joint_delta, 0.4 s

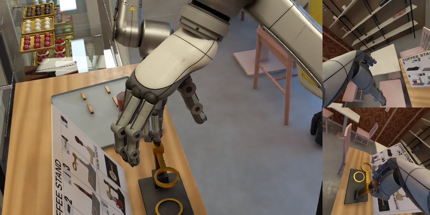R joints 101 87 -117 126 -104 24 -155, 474 -245 196, 0 0 -100, 77 64 0, 27, tips 15 28 134, 25 72 135, 6 72 135, -11 44 65. L joints 88 44 -43 105 66 -109 69, 663 93 506, 0 0 -100, -100 0 0, 104, tips 9 10 133, 25 -112 135, 7 -113 135, -11 -113 131. Torso joints 833. Base. Camera 921 519 899, -42 -69 -58, -83 56 -7

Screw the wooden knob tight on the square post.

R500500500500500500500507t500497500i500503500m500505500r500500505 B500500500
